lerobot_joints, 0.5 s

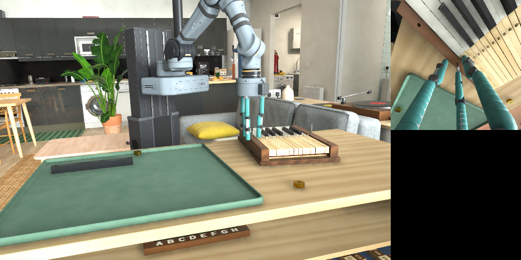R joints 24 -24 44 110 -7 31 33, 560 -61 63, -1 1 -100, 66 75 0, 43. Torso joints 791. Base. Camera 1149 -894 303, -71 68 -21, 70 72 -4
{"j1.pos": 23.8, "j2.pos": -23.9, "j3.pos": 43.6, "j4.pos": 110.0, "j5.pos": -7.2, "j6.pos": 31.1, "j7.pos": 32.6, "grip.pos": 34, "t1.pos": 790.9, "forward.pos": 0.0, "left.pos": 0.0, "turn_left.pos": 0.0}

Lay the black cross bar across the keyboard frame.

{"j1.pos": 23.7, "j2.pos": -23.7, "j3.pos": 42.6, "j4.pos": 109.8, "j5.pos": -7.5, "j6.pos": 32.6, "j7.pos": 32.2, "grip.pos": 35, "t1.pos": 790.9, "forward.pos": 0.0, "left.pos": 0.0, "turn_left.pos": 0.0}
